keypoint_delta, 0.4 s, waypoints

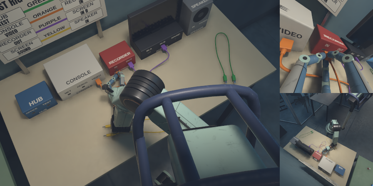R -122 1066 588, -9 21 97, 99 -9 11, 8, tips 0 -10 145, 12 5 146, -11 4 146. Base. Camera 1113, -2 90 43, 100 2 0

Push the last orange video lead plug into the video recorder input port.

R504504505499502498483503498t500506497i487495494m513495493 B500500500
